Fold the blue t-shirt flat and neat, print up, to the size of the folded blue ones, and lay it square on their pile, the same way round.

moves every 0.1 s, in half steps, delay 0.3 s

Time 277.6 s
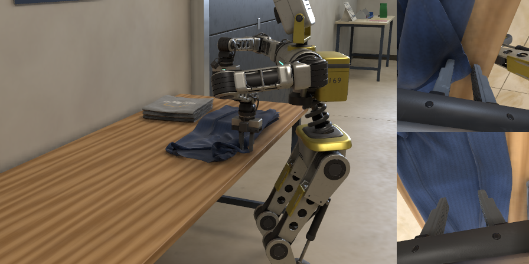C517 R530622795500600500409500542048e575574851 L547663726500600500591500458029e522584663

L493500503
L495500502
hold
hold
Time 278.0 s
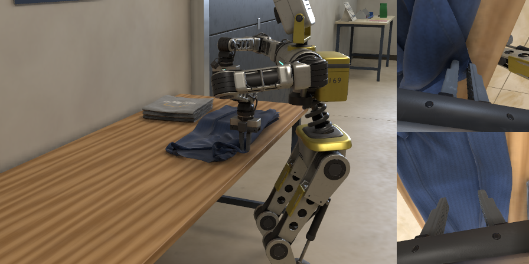C517 R530622795500600500409500542048e575574851 L546663727500600500590500457015e522584663

hold
L497500499
L497502499500502500494
L496502500
L495502502500500500494
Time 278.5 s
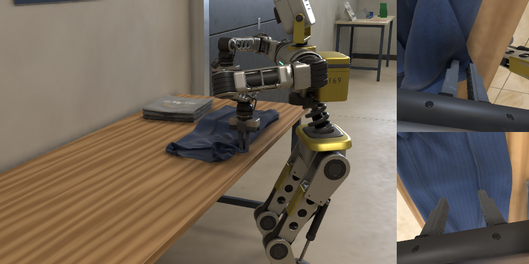C517 R530622795500600500409500542048e575574851 L545663727500600500590500457014e522584663

L495502502
L495500502
L496500502
hold
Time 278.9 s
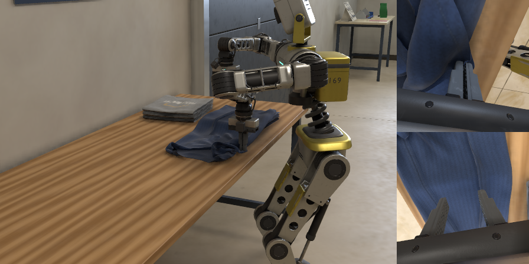C517 R530622795500600500409500542048e575574851 L544664727500600500590500457003e522584663

hold
L500500500500500500495
hold
hold
hold
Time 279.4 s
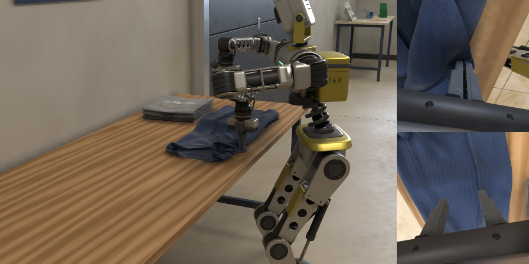C517 R530622795500600500409500542048e575574851 L543664727500600500590500457003e522584663

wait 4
L500490500
L498480501501500502500
L496474502
L497470503501500502500
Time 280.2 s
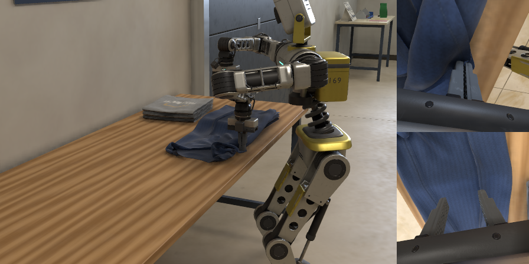C517 R530622795500600500409500542048e575574851 L544663727500600500590500457002e522584663

L495466504
L494464505501500502500
L489464505
L487466506501500502500
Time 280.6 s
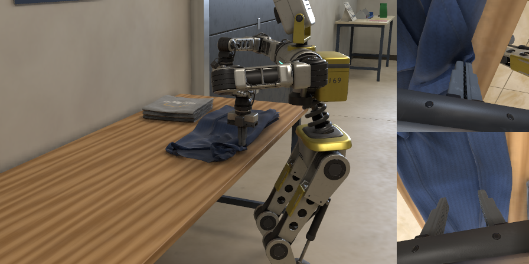C517 R530622795500600500409500542048e575574851 L543658728499600500590501457002e522581662

L484468507501498502500
L482470508501498502500
L474470511
L469470514499498498500
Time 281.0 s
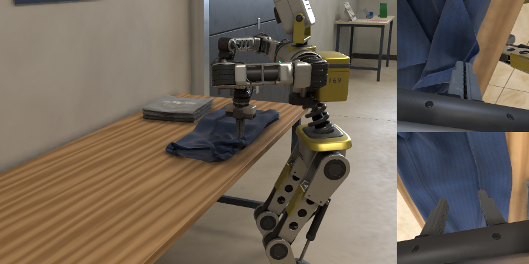C517 R530622795500600500409500542048e575574851 L541650729498600501590503457002e522576662

L463472519
L455476522499498498500
L449480523499498498500
L449482523499498498500
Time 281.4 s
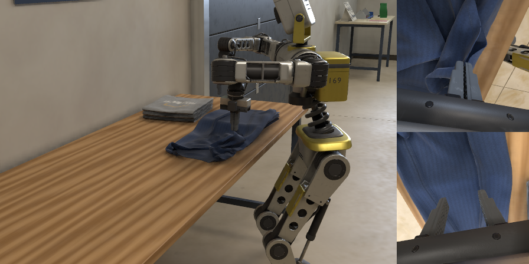C517 R530622795500600500409500542048e575574851 L535643732498600501591502459002e522573662

L451490522499498498500
L451496522499496498500
L452506520498496496500
L452512520498498495500
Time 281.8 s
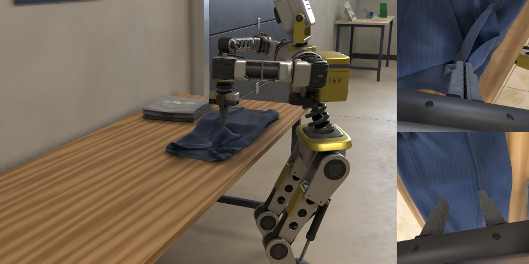C517 R530622795500600500409500542048e575574851 L524639737500600500592500460002e522571665

L454518519498498495500
L455522518498498495500
L459524516498498496500
L461524515498498496500
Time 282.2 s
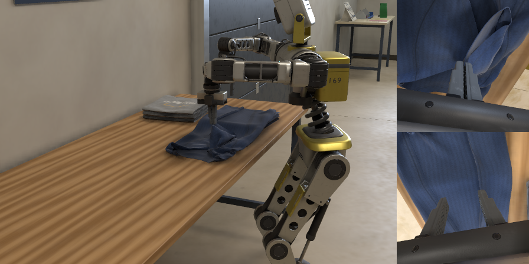C517 R530622795500600500409500542048e575574851 L513640741504600499592496462002e522573671

L466524513498498496500
L471522513498498496500
L474522511497498497500
L477524508497498497500
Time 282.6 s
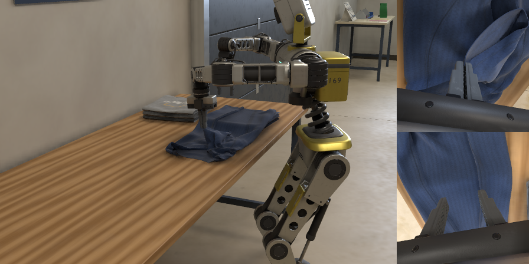C517 R530622795500600500409500542048e575574851 L505646745508600497593492463002e522578678

L481524506498498496500
L483522506
L485520507499498498500
L489518505
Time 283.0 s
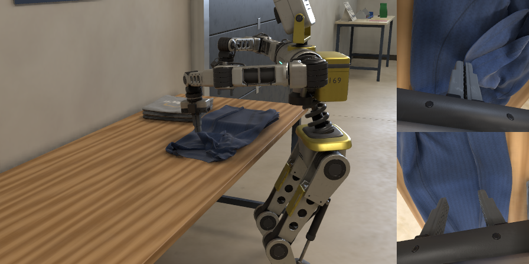C517 R530622795500600500409500542048e575574851 L500650747510599495593489465002e524582685

L493510503
hold
hold
hold
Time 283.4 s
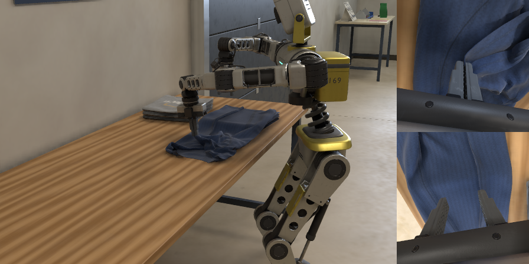C517 R530622795500600500409500542048e575574851 L497654748512599495593487466002e526585690

L500500500499500498500
hold
hold
hold
hold
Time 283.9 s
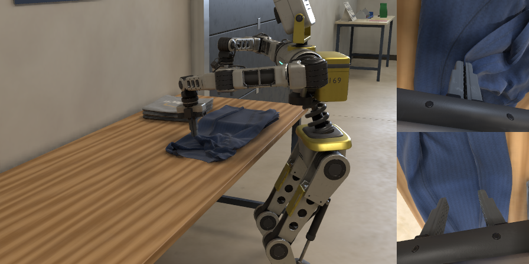C517 R530622795500600500409500542048e575574851 L496655748512599495593487466002e526585691

L496508500
L490514502
L489518505
L489518505500500500514
L490512502500500500510
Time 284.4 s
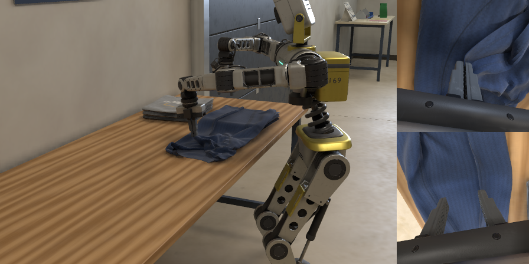C517 R530622795500600500409500542048e575574851 L496656748513599494593486466002e526586691

L490504502501500502508
L489498505
L489494505500500500516
L493486503
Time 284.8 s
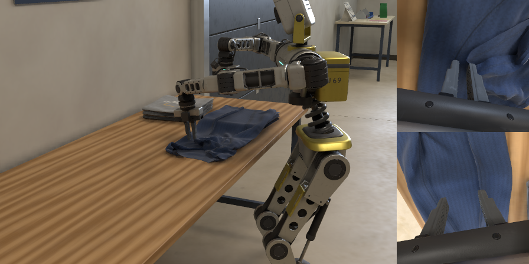C517 R530622795500600500409500542048e575574851 L493659749513599494593486466012e528588695

L496478502500500500510
L496470495
L496468491501500502500
L496462486502502504500
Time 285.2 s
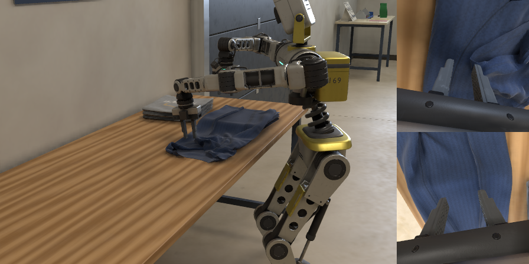C517 R530622795500600500409500542048e575574851 L491657750513599495593486466040e529588698

L495456485502502504520
L493454479502502504500
L491456475502502504500
L490460467502502504500
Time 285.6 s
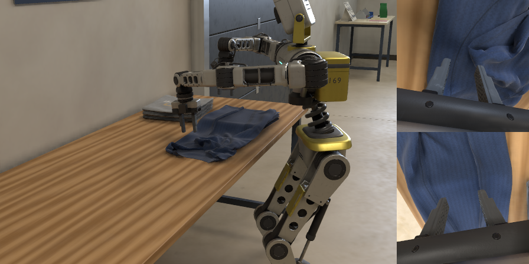C517 R530622795500600500409500542048e575574851 L491649747511599495593488465055e527584693

R499502498 L488462464501502502500
R497502488 L486462458501502502500
R493502475 L485460452501502502500
R490504463 L484462446501502502500
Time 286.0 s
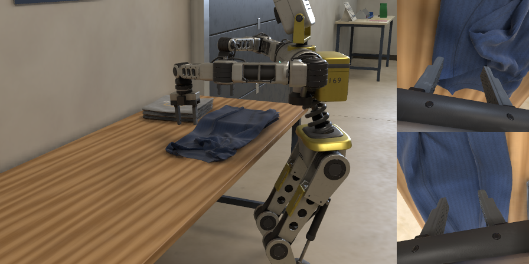C517 R530622795500600500409500542048e575574851 L489641742508600496593491463060e524577685

R487506456e451488485 L483464442501502502500
R486506449 L480464437502504504500
R483504444 L480466432
R482506436 L481470428501502502500
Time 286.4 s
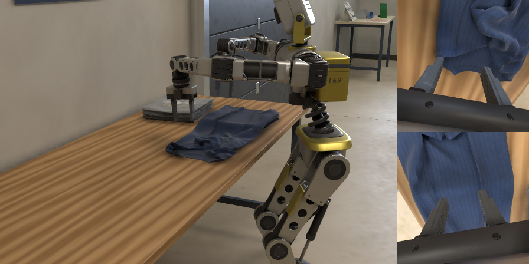C517 R528623789500600500409500542048e569573850 L485631731506600497592493462060e522572674

R481508434 L481474428501502502500
R481508434 L481478428501502502500
R481508434 L481482428501502502500
R482508436e443488451 L481486429501502502500
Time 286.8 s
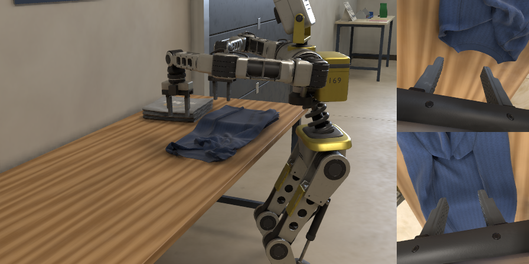C517 R525624776500600500409500542048e555571844 L481624716504600498592496460060e522568661

R484506439e450490452 L480490432501502502500e512490458
R485504447 L483492438501502502500
R488506453499502498500 L483494444501502502500
R489506461 L487498451
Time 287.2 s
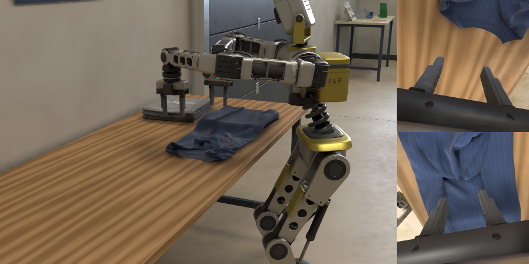C517 R521626764500600500409500542048e541570833 L477621702502600499591498459060e525567649

R491504469498500501500 L488500459
R494502483 L494500476
hold
hold
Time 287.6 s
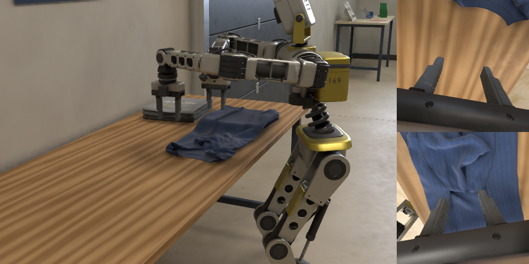C517 R518627753501600500410501543048e533569824 L474620688501600500590499457060e527565642

hold
R501510502500500500492 L500500500501500502500
R501522502
R503534503
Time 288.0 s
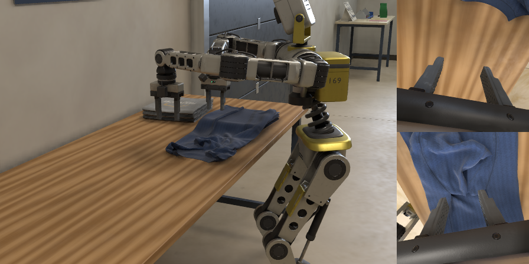C517 R518627751500600500410500543048e531570822 L473620687501600500590499457060e528566640

R503540503
R503546503
R502548504
R502546504
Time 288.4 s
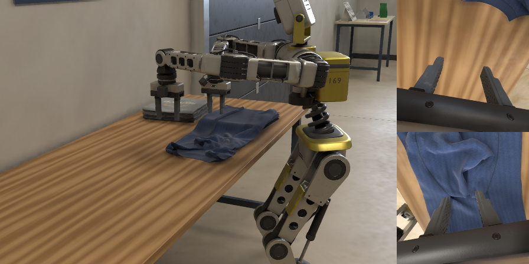C517 R518633752500600500410500543040e531572822 L473620687500600500590500457060e528566640

R503542503
R503536501
R501528502
R501514502
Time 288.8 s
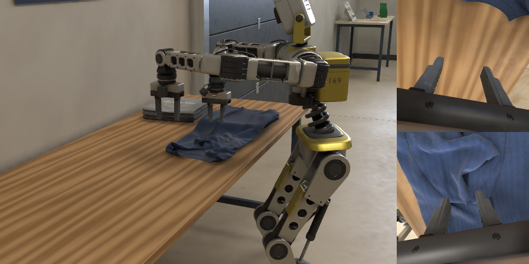C517 R518643752500600500410500543040e531577823 L473620687500600500590500457060e528566640

R500504500
hold
hold
R500506500e498498496
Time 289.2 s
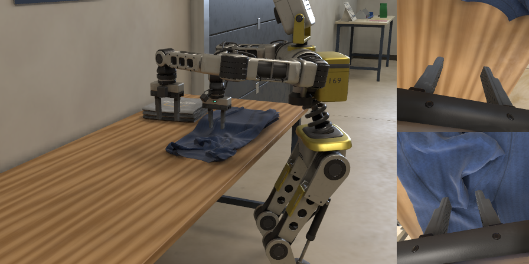C517 R519648753500600500410500543040e531580823 L473620687500600500590500457060e528566640

R500514500e498500495
R499520498
R499526498500498500500
R501530497
R501530497
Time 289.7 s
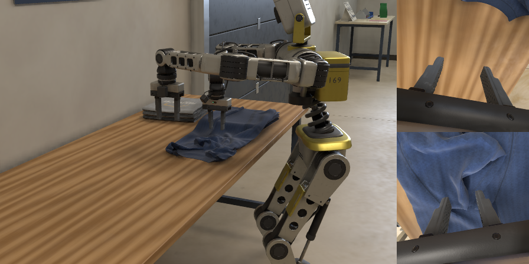C517 R519649752500600500410500543040e531580822 L473620687500600500590500457060e528565640

R501528497
R499526498
R499522498
R500518500502500499500
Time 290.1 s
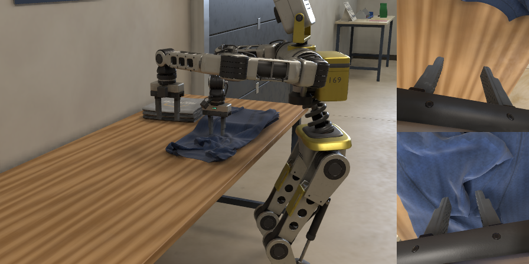C517 R519655752500600500409500542040e531583821 L473620687500600500590500457060e528565640

hold
R500502500
R500500500500500500492
hold
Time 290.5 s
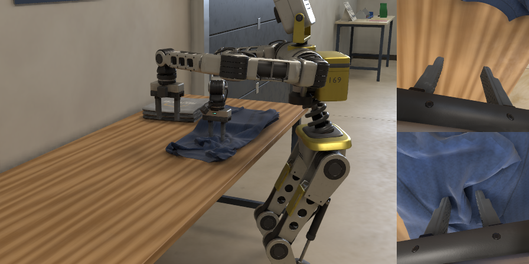C517 R519660752500600500409500542040e530586820 L473620687500600500590500457060e528565640

hold
hold
R500500500500500500491
hold
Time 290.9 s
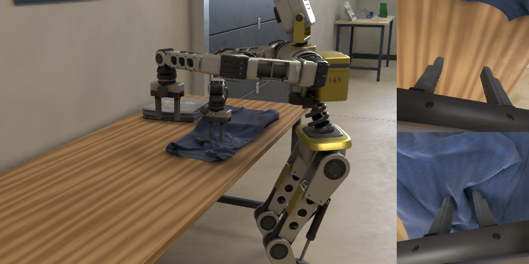C517 R519661752501600501409500542032e530586820 L473620687500600500590500457060e528565640

R500500500501500502491
hold
hold
hold
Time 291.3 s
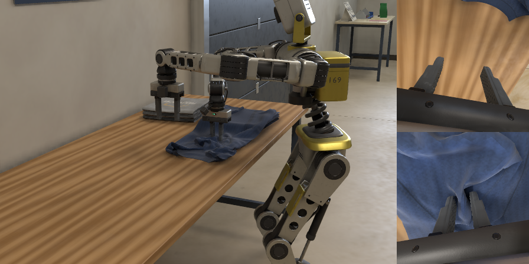C517 R519661752500600501409500542014e530586820 L473620687500600500590500457060e528565640

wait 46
R500500500500500500493
hold
hold
hold
R500500500500500500495
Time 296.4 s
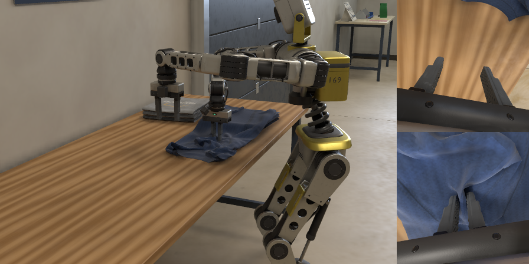C517 R519661752500600501409499542006e530586820 L473620687500600500590500457060e528565640

hold
hold
hold
hold
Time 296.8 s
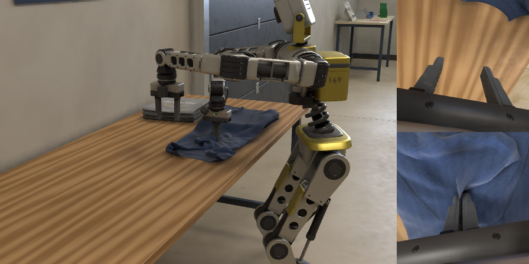C517 R519661752500600501409499542002e530586820 L473620687500600500590500457060e528565640

hold
R498496501500502500500
R495492502498506501500
R491488504499508503500
R490486507501508502500
R488488508501510502500
R484490509502512504500
R483494512502512504500
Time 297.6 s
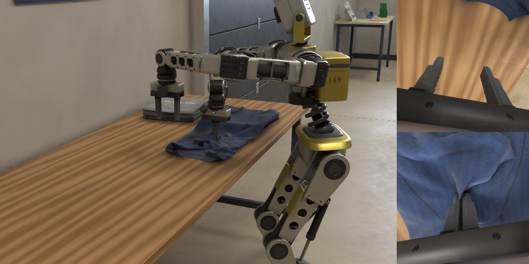C517 R518659752499600500411499545002e531585820 L473620687500600500590500457060e528565640

R483498512500514504500
R483500512500514504500
R482502513502514505500
R482502513502514505500
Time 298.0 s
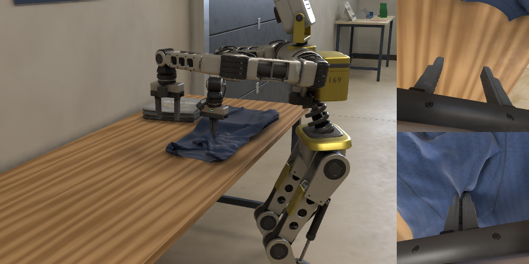C517 R515657754497600501415497552002e531584822 L473620687500600500590500457060e528565640

R483504512502514504500
R485504511500514504500
R485504511500512504500
R487504510502508504500
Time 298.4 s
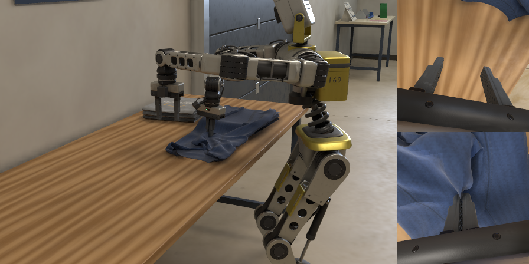C517 R511657756494600503420494560002e532584823 L473620687500600500590500457060e528565640

R490504507501506502500
R495502502501504502500
R498500501
hold
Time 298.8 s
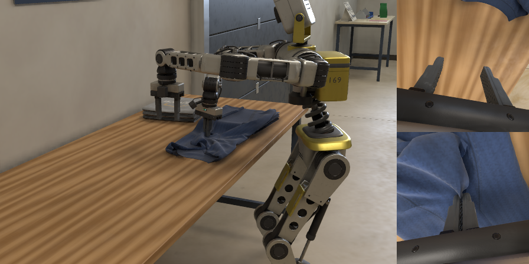C517 R508658759491600504427491567002e533584824 L473620687500600500590500457060e528565640

hold
R504502498
R507502497499500498500
R513502494498500496500
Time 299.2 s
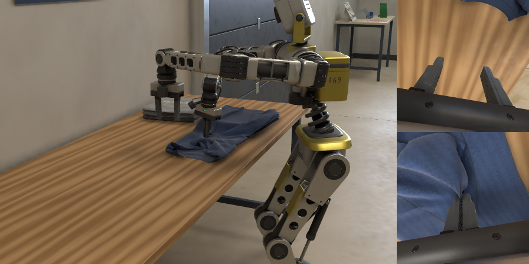C517 R507658760491599504428490568002e533584824 L473620687500600500590500457060e528565640

R515502493
R516504493499500498500
R518504492498500496500e497496499
R518504492498500496500
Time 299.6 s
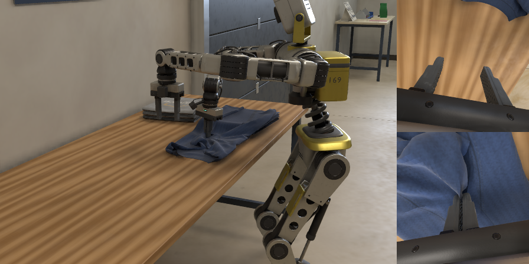C517 R509659759492600503428492569002e533585824 L473620687500600500590500457060e528565640

R515502493498500496500
R513504494
R509504496499500498515
R503502501499500498510
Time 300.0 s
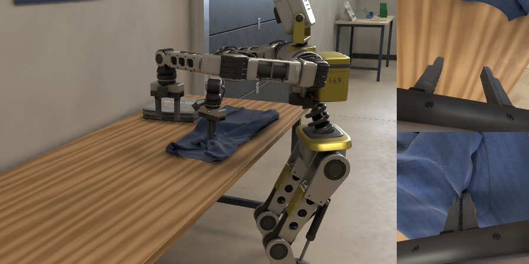C517 R512659757494600503427494568002e532585823 L473620687500600500590500457060e528566640

R494498505500500500512
R491496509
R493492508500500500518
R494484505
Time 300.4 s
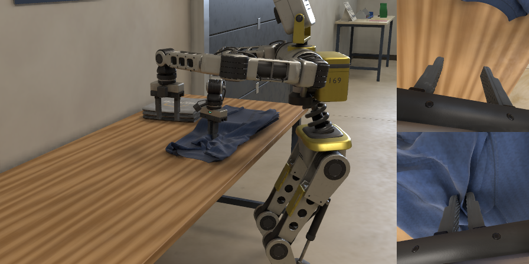C517 R514660757495600502427495568013e532585823 L473620687500600500590500457060e528566640

R497474503500500500510
R501466502499498498500
R502460504498494496500
R503454507498492495500
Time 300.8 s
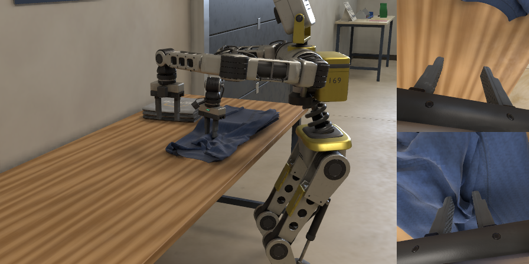C517 R513658758495600502427495568030e533584824 L473620687500600500590500457060e528566640

R506448513497490493506
R508448518498486495500
R511450524499482498500
R514450535502478499500
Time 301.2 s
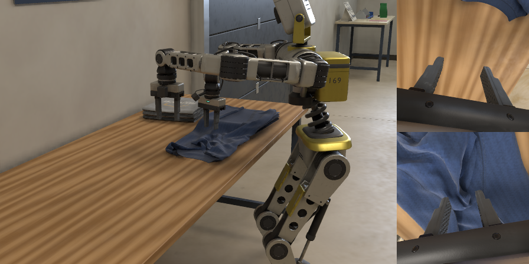C517 R513648759498600500424498565046e534580826 L473620687500600500590500457060e528566640

R517450547502478499500
R519454557500478500500
R521458565500478500500
R522464573499478498500
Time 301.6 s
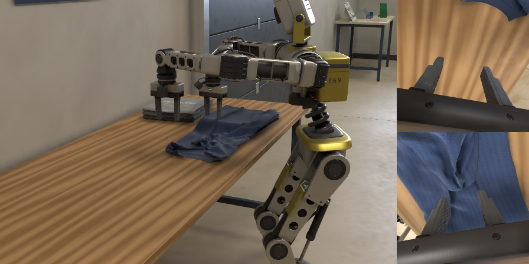C517 R516637766500600500416500554046e540575832 L473620687500600500590500457060e528566640

R524470577501480497500
R525478574502482499500
R523486571500482500500
R519492562500486500500
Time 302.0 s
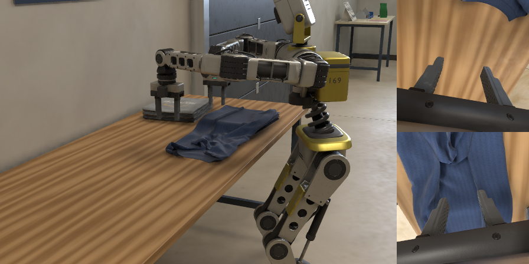C517 R520628781500600499408500539046e553573843 L473620687500600500590500457060e528566640

R514496551502490499500
R509498529502494499500
hold
hold
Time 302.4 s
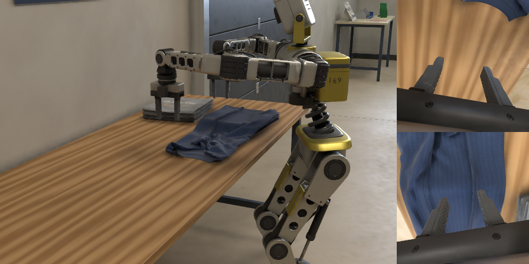C517 R525625795500600499404500528046e570574850 L473620687500600500590500457060e528566640

hold
R497500499 L501500497
R497500497 B500500497
R497500497500498500500 L500500496 B500500494
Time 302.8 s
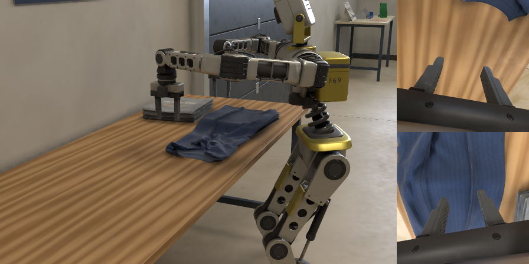C517 R526625797500600500404500526046e574574851 L473620687500600500590500457060e528566640

R497500497 L501500493500498500500 B500500491
R495500494500498500500 L504500489 B500500489
R491500491500498500500 L504500485500496500500 B500500486
R488500488500496500500 L504500480 B500500484
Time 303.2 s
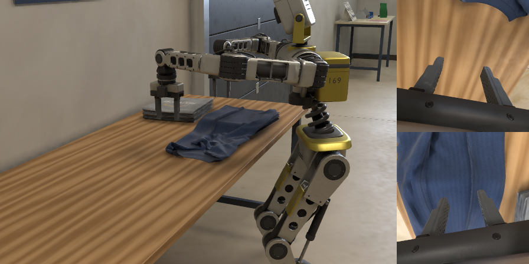C517 R526625798500600500404500527046e574574851 L473620687500600500590500457060e527566640

R487500486500494500500 L505500478500496500500 B500500481
R486500484500494500500 L507500473500494500500 B500500480
R483500481500494500500e475490494 L508500468500492500500 B500500479
R479500479500492500500 L509500465499492498500 B500500478
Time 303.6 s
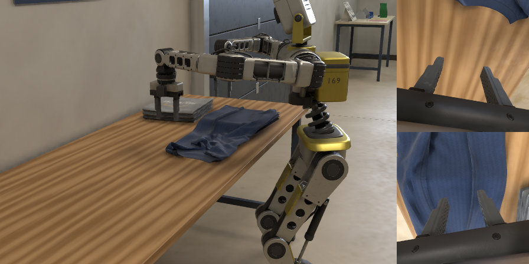C517 R527625799500600500404500529046e576574852 L472620690500600500589500455060e525566641

R479500479500492500500 L510500463499492498500 B500500477
R479502479500492500500 L511500462500492500500 B500500477
R479500477498492501500 L511500460500492500500 B500500477
R478498475498492501500 L509500461500492500500 B500500478
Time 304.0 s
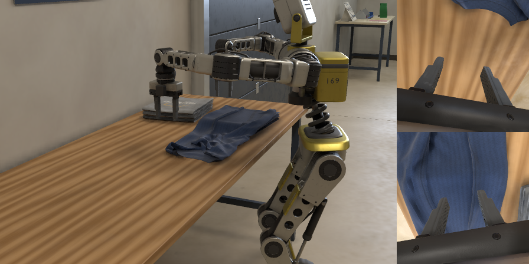C517 R528625800501600500405501530046e578572852 L472620692501600500589499454060e522565640

R479500477500492500500 L509500461500492500500 B500500480
R477500478500492500500 L509500461500492500500 B500500481
R479500479501492502500 L510500463500492500500 B500500483
R482500480501492502500 L509500467500492500500 B500500485
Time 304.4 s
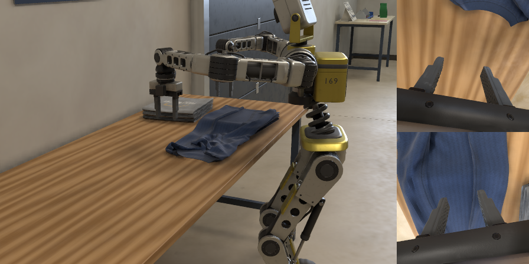C517 R529625801500600499405501530046e580572852 L472620692501600500588499453060e519566639

R483500481500494500500 L508498470500494500500 B500500487
R484500485500494500500 L507500473500494500500 B500500489
R488500488 L505500476500494500500 B500500493
R489500490500496500500 L504500480 B500500496
